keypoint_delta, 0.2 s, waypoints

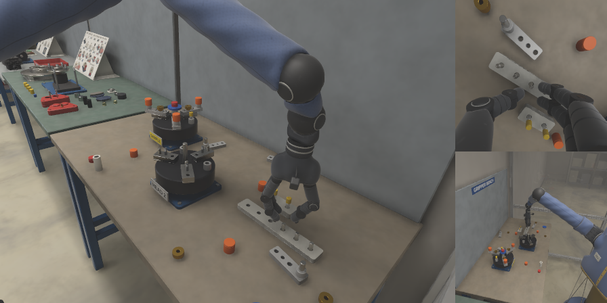R 173 472 549, 0 100 0, -95 -1 30, 24, tips 0 -24 177, 15 23 178, -15 23 178. Base. Camera 540, 2 48 88, 100 -5 0

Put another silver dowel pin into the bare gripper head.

R499510502496499501506499498t500504500i500497500m500495500 B500500500
